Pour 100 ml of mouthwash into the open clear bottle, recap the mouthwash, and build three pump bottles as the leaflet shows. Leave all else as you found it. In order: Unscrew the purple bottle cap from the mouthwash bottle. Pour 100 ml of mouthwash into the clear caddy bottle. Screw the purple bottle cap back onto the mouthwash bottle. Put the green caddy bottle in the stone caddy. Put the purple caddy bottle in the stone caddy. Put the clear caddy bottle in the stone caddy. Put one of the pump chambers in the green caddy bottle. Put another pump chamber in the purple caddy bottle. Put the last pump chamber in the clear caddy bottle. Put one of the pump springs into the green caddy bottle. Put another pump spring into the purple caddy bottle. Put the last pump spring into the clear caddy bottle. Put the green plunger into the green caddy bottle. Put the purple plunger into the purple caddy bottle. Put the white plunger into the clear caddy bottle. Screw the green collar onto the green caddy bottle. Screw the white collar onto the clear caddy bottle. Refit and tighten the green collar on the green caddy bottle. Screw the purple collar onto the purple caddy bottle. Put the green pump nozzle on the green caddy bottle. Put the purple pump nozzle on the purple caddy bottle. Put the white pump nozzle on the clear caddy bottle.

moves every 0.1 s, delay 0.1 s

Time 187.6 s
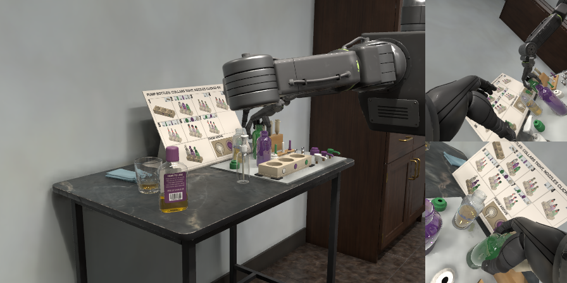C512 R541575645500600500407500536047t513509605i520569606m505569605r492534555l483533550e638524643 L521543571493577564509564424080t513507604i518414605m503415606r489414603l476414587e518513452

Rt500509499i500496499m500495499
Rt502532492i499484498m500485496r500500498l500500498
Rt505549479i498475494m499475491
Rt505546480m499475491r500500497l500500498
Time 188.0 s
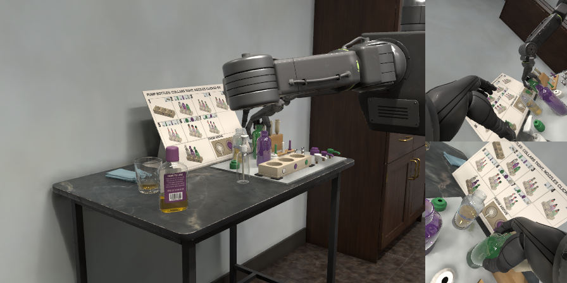C512 R541575645500600500407500536042t513513604i520567605m505568605r492534554l482533549e638524643 L521543571493577564509564424080t513507604i518414605m503415606r489414603l476414587e518513452

Rt504541484i498478494m499476492l500500498
Rt503533489i498482496m500480494r500500498
Rt502525494i498487498m500484497r500500498l501500498
Rt501517497i499492499m500489498r500500498
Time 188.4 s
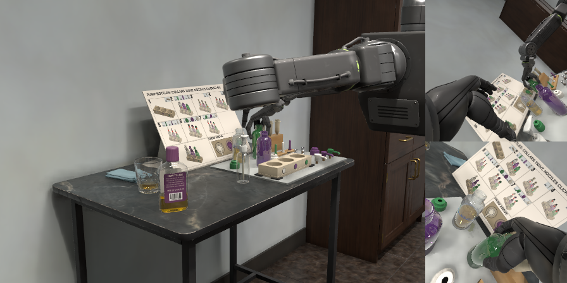C512 R541575645500600500407500536042t513512605i520566605m505567605r492534552l482533547e638524643 L521543571493577564509564424080t513507604i518414605m503415606r489414603l476414587e518513452

R502498499t500508499i500496500m500494499r500500498l500500498
R505488496500498499500t500506499i500497500r500500498l500500498
R509477491500496498500t500505499i500498500m501495499l500501499
R516468481500491497500r499501499l500501500
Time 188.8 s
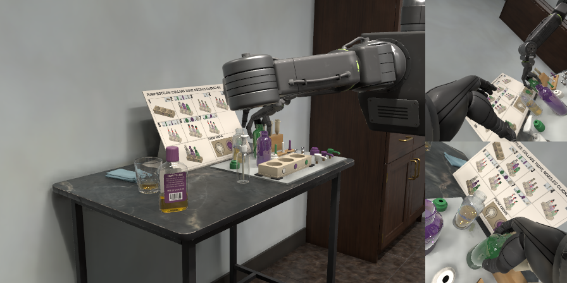C512 R542573644501600500406501534044t513510604i520566606m505567605r492534549l482533544e639522644 L521543571493577564509564424080t513507604i518414605m503415606r489414603l476414587e518513452

R524465472499486495500r499501500l500501501
R530471464499482494500t501508500m500495499r500501501
R534480460499480493500t501510500i499497500
R536489457499479493500m499494499r500501500e518489503
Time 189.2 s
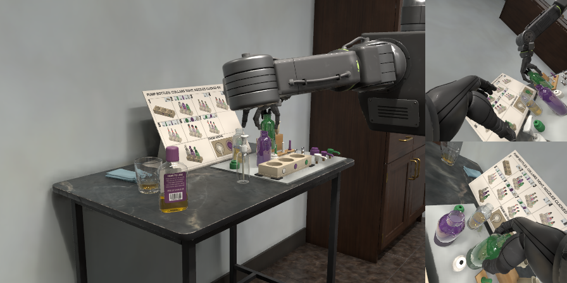C512 R551563634506600501402506518044t513510605i520566606m506567605r492535550l482534545e645518645 L521543571493577564509564424080t513507604i518414605m503415606r489414603l476414587e518513452

R537495456498478492500t500511499i499496500r500501499l500500499
R536498457498479492500t500512498i499495499m500493498r500501498
R534500459498480492500t500513498l500500498
R527504467499484494500t500511499i500496499m500493499r500501498
